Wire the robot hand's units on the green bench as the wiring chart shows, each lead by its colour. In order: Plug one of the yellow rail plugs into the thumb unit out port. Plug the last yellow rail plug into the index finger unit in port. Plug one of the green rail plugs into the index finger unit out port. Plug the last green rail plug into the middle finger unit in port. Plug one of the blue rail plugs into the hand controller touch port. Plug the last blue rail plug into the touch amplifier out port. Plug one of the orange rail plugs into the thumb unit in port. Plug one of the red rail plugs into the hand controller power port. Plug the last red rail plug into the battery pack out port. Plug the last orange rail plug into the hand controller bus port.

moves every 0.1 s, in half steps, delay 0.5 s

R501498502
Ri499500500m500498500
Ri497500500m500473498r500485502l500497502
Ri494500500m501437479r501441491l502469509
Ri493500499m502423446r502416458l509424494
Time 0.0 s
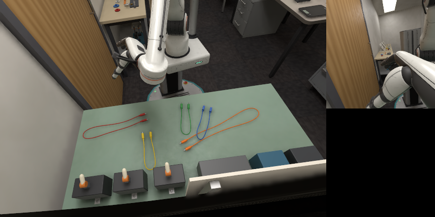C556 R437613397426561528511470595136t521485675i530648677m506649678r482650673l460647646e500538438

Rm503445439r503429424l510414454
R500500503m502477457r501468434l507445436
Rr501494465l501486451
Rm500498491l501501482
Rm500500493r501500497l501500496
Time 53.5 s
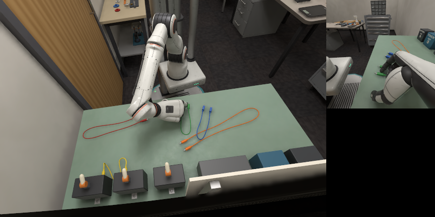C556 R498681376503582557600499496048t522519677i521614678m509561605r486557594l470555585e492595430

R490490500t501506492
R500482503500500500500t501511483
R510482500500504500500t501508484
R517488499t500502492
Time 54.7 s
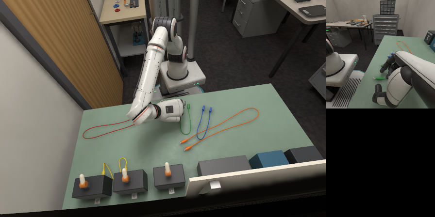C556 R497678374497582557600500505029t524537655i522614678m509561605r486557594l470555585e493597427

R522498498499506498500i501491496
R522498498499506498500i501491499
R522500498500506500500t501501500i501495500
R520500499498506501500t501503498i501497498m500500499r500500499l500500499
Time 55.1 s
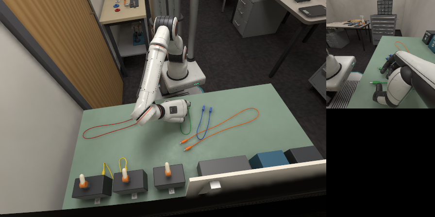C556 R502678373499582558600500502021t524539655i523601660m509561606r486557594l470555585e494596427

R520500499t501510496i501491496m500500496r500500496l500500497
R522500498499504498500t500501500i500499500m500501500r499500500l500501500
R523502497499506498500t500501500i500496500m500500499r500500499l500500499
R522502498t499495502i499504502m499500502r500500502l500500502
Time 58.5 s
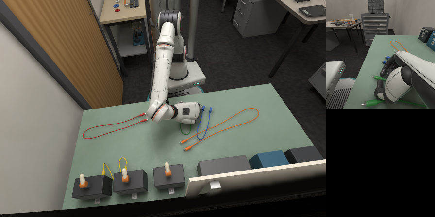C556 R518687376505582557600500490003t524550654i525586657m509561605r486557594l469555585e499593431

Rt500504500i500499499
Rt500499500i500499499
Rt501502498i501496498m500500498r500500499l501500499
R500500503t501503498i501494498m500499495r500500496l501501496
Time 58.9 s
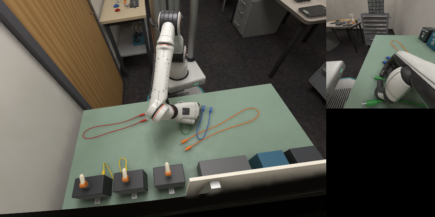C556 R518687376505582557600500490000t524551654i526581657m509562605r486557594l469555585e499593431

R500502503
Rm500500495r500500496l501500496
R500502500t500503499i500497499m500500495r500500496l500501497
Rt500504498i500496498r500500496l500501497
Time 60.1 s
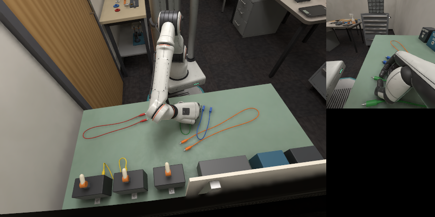C556 R519687376505582556600500490000t524552655i526579657m509561593r486558583l470558576e499593431

R498486501499504498500
R497462500497508500500
R494446487492518499500t501507497i501494497r500501499
R486446465484532500500t501506497
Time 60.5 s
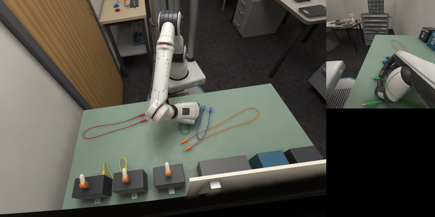C556 R519687376505582556600500490000t525552655i527579657m509564590r486559580l469559573e499593431

R478456445477542503500t501507497
R478470438471548506500i501493497
R479480437468552508500t501508496
R479486440466554512500i501493496
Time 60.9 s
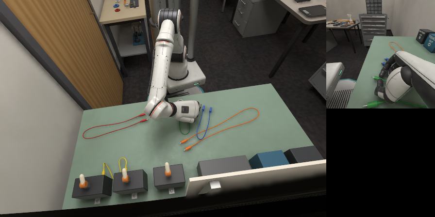C556 R518681374510584554599499484000t525552655i526578657m509564589r486560580l469559573e498591435

R480488444469554515500
R480488447470554517500
R481488446476556515500
R481488443484560508500
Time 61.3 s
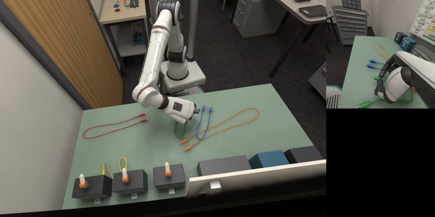C556 R514675360521592532587497451000t525552655i526578657m509564589r486561579l469559573e498586446

R479490440488562502500
R479492443490562500500
R478494448491560502500
R477494457491554502500
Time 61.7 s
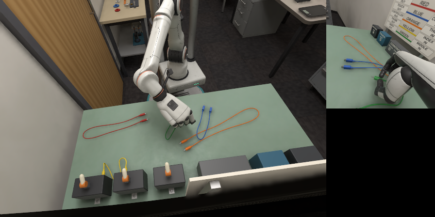C556 R510673346518598507562494422000t525552655i526578657m509564589r486561579l469559573e502581459

R477496462491550502500
R476498468493542504500
R477498475494534502500
R476500481495532504500
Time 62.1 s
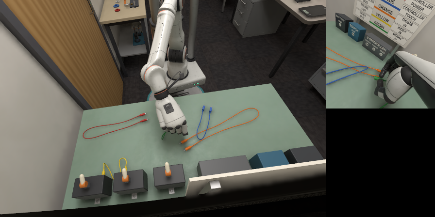C556 R505671332518598494521491403000t525552655i526579657m509564589r486561579l469559573e504581464

R478500482495532504500
R479502484497530503500
R476504486497530503500
R473504489497530503500
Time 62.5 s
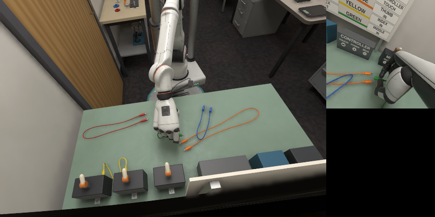C556 R500671325514598486490487401000t525552655i526579657m509564589r486561579l469559573e505580465

R471504487497530503500
R469504487498534504500
R464506488498538504500
R459506488495540504500
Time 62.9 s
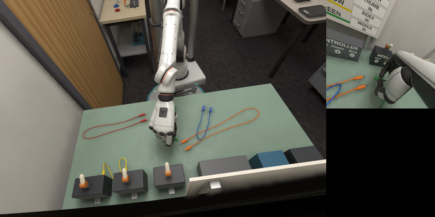C556 R494671321510598481467485407000t525552655i526579657m509564589r486561579l469559573e506581463

R450508487487544497500
R443508485478548489500
R438512484474550488500
R436514483471548487500
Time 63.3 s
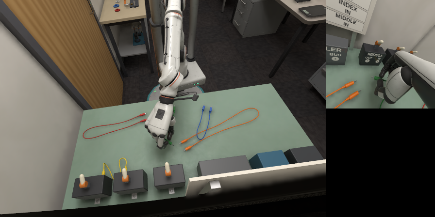C556 R487672318504597478445483418000t525552655i526579657m509564589r486561579l469559573e506581460

R433516478470546491500
R429516473469548494500
R435518465472544497500
R447518455478538502500
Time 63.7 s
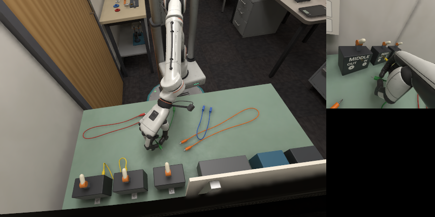C556 R475674314501594465420479444000t525552655i526579657m509564589r486561579l469559573e506582455

R465516454487528503500
R487512459493514504500
R498506473
hold
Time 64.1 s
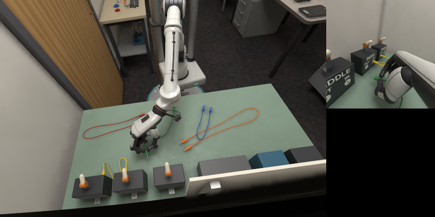C556 R460677307492584447405477478000t525552655i526579657m509564589r486561579l469559573e504586445

Rt500505498i501494497
Rt500503499i501496498r499500500
R501498502m500499502r499500501l501500501
Rr500500502l501499501
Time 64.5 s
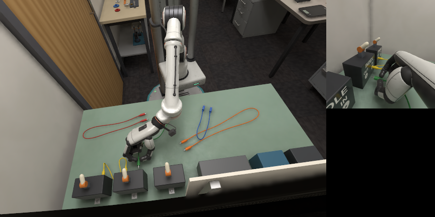C556 R455680298484581443404475492000t525552655i526579657m509564589r486561579l469559573e504591434

Rm500499503l501499502
R500496497
R502496493
R504496492
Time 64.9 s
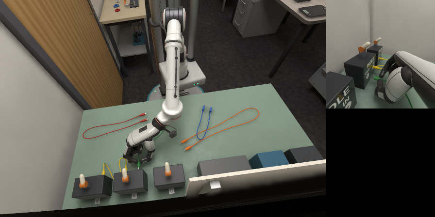C556 R455680297483580443404474492000t524552655i526579657m509564589r485561580l469559573e504591433

R504496492499500498500
R502496493
R501498494
R501498494
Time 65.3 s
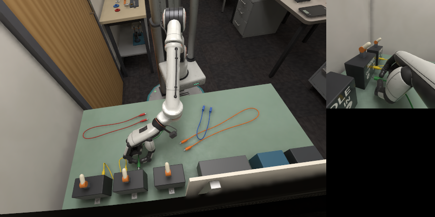C556 R456680296483580443404474492000t524552655i526579657m509563592r486561582l469558574e504592433

R501496494
R502496496
R502496496
Rt500504498r500499500
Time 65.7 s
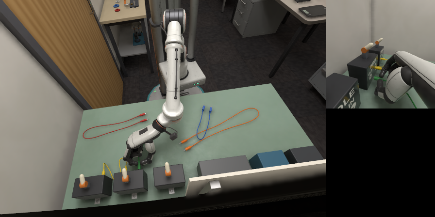C556 R456680295484580443404475492000t524552655i526579657m509563592r486561582l469558574e504592431

Rt501505498i501495498m500500499r500500499l500500499
R500498500t501506498i501494497m500501498
Rt501506497r499501498l500501498
Rt502509496i502491495l501501499
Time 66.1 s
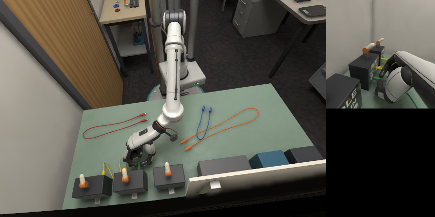C556 R456679293484580443404475492000t524552655i526579657m509563592r486561582l469558574e504593430

Rt503514493i503486492m500500501r499500500l501500500
Rt503518491i503483489m500499500
Ri502482489m500500499r500500499
Rr500501499l500500499
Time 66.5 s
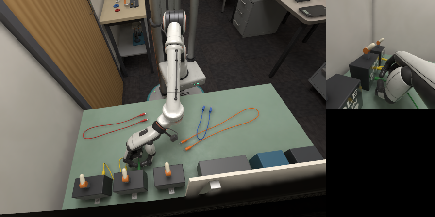C556 R456679293484580443404475492000t523552655i526579657m509564590r486560581l469559573e504593430

R502496499l500501499
Rr500501499
R502498496
R503498495
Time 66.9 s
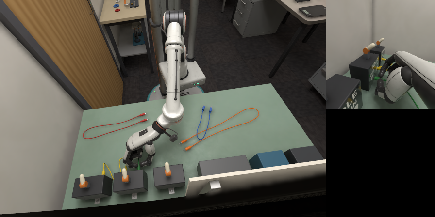C556 R456679293484580443404475492000t524553655i529579657m509563590r485560581l469559573e504593430

R505498493
R505498493
R505498493t504518491
R505498493
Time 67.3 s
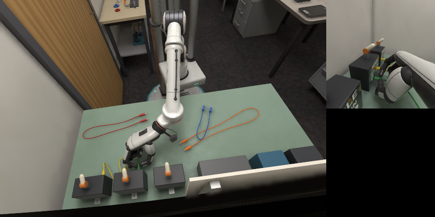C556 R456679293484580443404475492000t523553655i530579657m509564589r486561579l468560572e504593430

R505498491
R507498489
R507498489t506518491
R505498488
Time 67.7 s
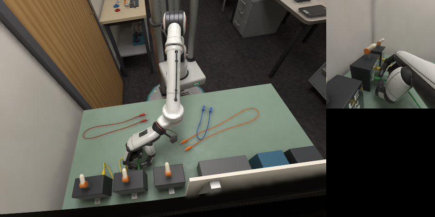C556 R456679292483580443404475492000t523553655i530579657m509564589r486561579l468560572e504594429

R507498486
R507498486
R507498486
R507498486
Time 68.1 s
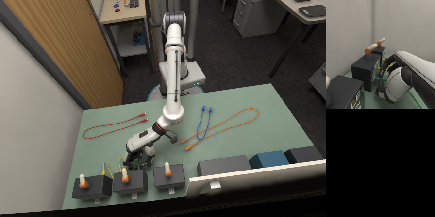C556 R456679291483580443404475493000t522553655i530579657m509564589r486561579l468560572e504594429

Rt508518491i500481488
hold
hold
hold
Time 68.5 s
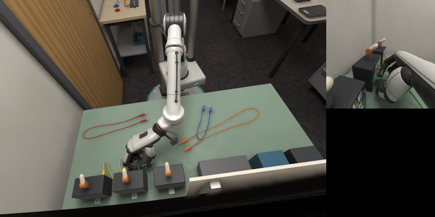C556 R456679290483580443403475493000t522553655i530579657m509564589r486561579l468560572e504595428

hold
hold
R505498496
hold
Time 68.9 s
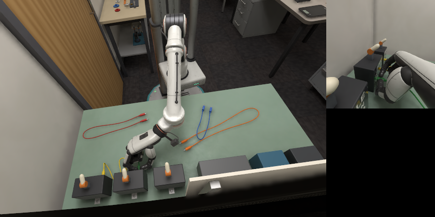C556 R457679289484580443404475492000t524553655i528579657m509564589r486561579l468560572e504595427

R505498493
R505498491
R505498491
R505498491
R505498488
hold
Rt507518491i502482489
hold
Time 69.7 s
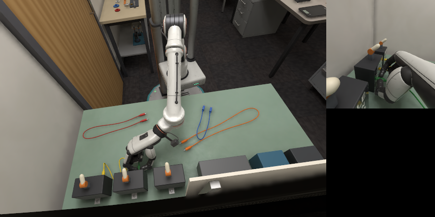C556 R457679288484580443404475492000t524553655i528579657m509564589r486561579l468560572e504595427

hold
R505496493
R504496499
R503496503
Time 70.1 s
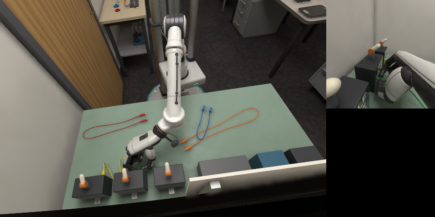C556 R457679288484580443403475493000t525553655i528579657m509564589r486561579l468560572e504596426

R501494504
R501494504i501481488
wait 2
R500496503
hold
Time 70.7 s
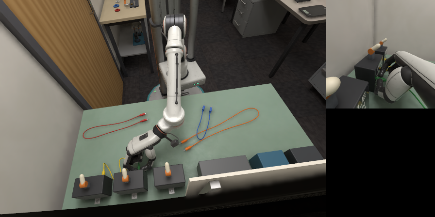C556 R457679288484580443404475492000t525553655i529579658m509564589r486561579l468560572e504595427

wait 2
Rt504511494i501488493
Rt501502499i500498499
Rt500499500i500501500
Rt500498500i500502500
Rt500498500i500503500
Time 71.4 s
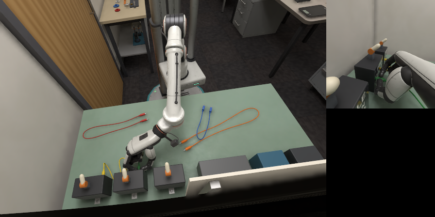C556 R457679288484580443404475492000t526552655i528579658m509564589r486561579l468560572e504595427

R501500502t500497500i500503500
Rt500493500i499508500m500499505r500498503l501498503
Rt499494499i498508499m500499508r500496505l500498504
Ri498506499m500500508r500497510l501497508
Ri498502499m500500508l501499505
Ri499500500m500499507r500500506
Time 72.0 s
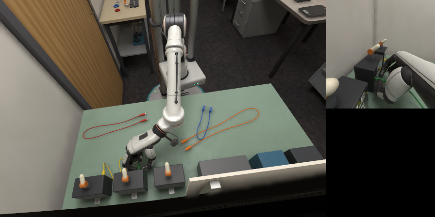C556 R457679289484580443404475492001t526550656i528582658m509564589r486561579l468560572e504595427

Rm500499506r500500503l501500502
Rm500500503r500500503l500500502
Rm500500502r500500503l500500502
Rl500500502
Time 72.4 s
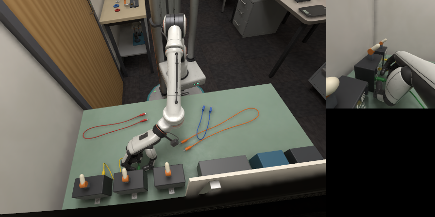C556 R457679289484580443404475492011t525544655i525589656m509563599r486557589l469556580e504595427

Rl501500502
hold
Rl501499501
hold
Rl500499501
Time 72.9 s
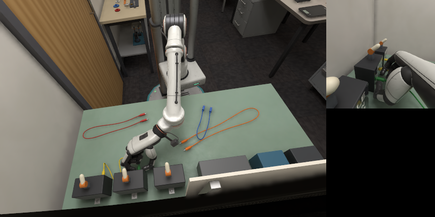C556 R457679289484580443404475492010t525544655i525589657m509562605r486557594l469556583e504595427

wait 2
R499476511503494500500t500499500i500501500
R499454521507488499500
R504444536516476500500
R508454545524466501500
R514466551529460504500
R522480552533458509500
R525492552533456512500
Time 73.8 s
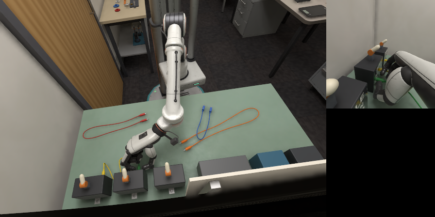C556 R457675291486582444404475487011t525543654i525590657m509562605r486557594l469555585e504592431

R525498549531454513500
R521500545525454511500
R520502540515456506500
R516502536508460501500
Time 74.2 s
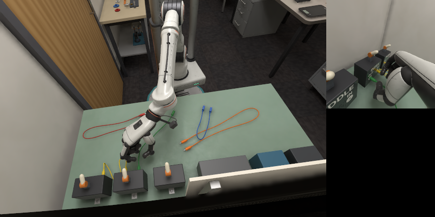C556 R461668301496591460413477456012t525543655i525590657m509562605r486557594l469555585e503586444

R514502530506466498500
R512502524503468497500
R511502522503470497500
R509502524503472497500
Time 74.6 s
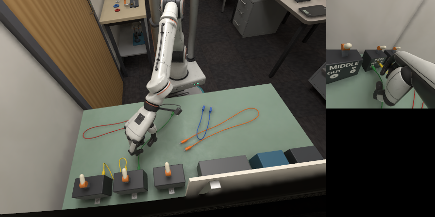C556 R466669312499597476435481426012t525543655i525590657m509562605r486557594l469555585e503583453

R511502522503472497500
R511504522503472497500
R512502521502472496500
R515502524503468495500
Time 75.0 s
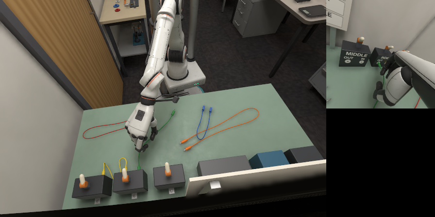C556 R469670317504598480455484412012t525543655i525590657m509562605r486557594l469555585e502582458

R516502528505462496500
R517504530506458498500
R521504535506452498500
R523504541506446498500
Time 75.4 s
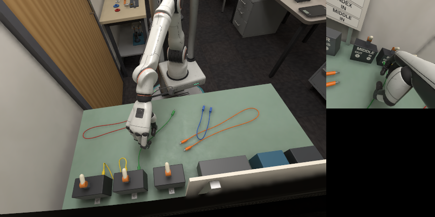C556 R471670322509598483474486404012t525543655i525590657m509562605r486557594l469555585e501581460

R526504544507442496500
R527506545509440495500
R526508544514444489500
R524508542519448479500
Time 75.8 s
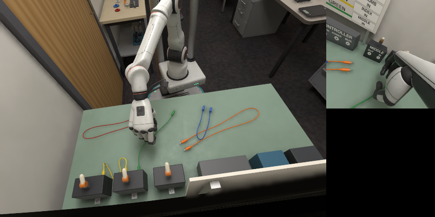C556 R475671329513599490505489401012t525543655i525590657m509562605r486557594l469555585e500582460

R523508541525448474500
R524508542528450474500
R526512544531452477500
R529514548533452480500
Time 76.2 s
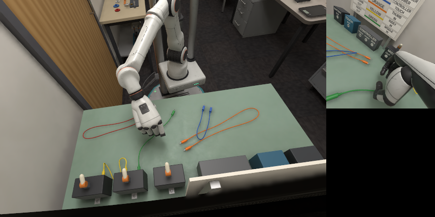C556 R481672339517598501546493411012t525543655i525590657m509562605r486557594l469555585e496583454

R528520547533456483500
R527524545530462489500
R521530537522472492500
R515532524515484496500
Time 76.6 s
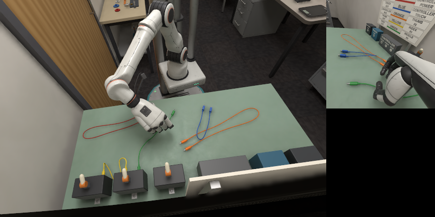C556 R487673349528593526574496433012t525543655i525590657m509562605r486557594l469555585e488590440

R507524515
hold
hold
hold
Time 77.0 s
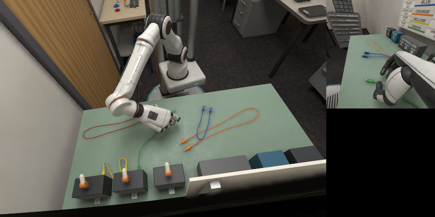C556 R492678359524584548590499456012t525543655i525590657m509562605r486557594l469555585e486596430

R503500503
R508506509
R512510518500498500500
R515514521
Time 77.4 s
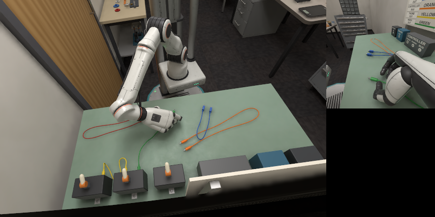C556 R493681361524582552591500458012t525543655i525590657m509562605r486557594l469555585e485598428

R514518520
R509520514
R504516507
R501510504
hold
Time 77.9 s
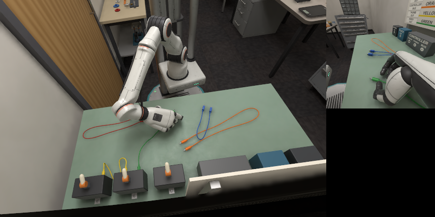C556 R495683364523582552591500459012t525543655i525590657m509562605r486557594l469555585e486596430

hold
hold
hold
R501500502
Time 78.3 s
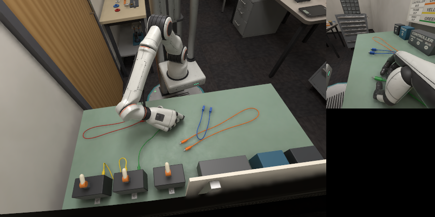C556 R496687366523582553591500459012t525543655i525590657m509562605r486557594l469555585e487596430

hold
R501500502
Rt500505500i500495500
hold
Ri500495500
Rt500503500i501495500
Ri501495500
Rt500502500i501494500
Rt499503500i500494500
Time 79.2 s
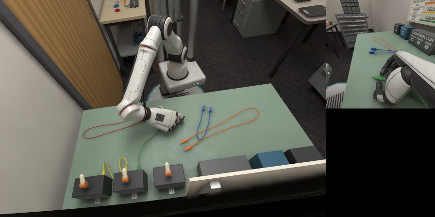C556 R496688366523582552591500459008t525545655i525588657m509562605r486557594l469555585e487596430

Rt499504500i500494500
Rt500499500i500499499
R500500503t501502499i501497498m500500499r500500499l501500499
R500502503t501505497i501495496m500500496r500500496l501501496
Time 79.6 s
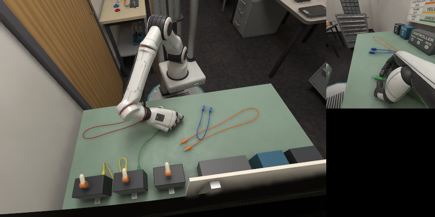C556 R496688366523582552591500459001t525549655i526582657m509562605r486557594l469555585e487596430

Rt501507496i501493496m500499495
Ri501494497m500500495r500500496l501501496
Rt500507497i501493497m500500495r500500496l501501496
Rm500500496r500500496
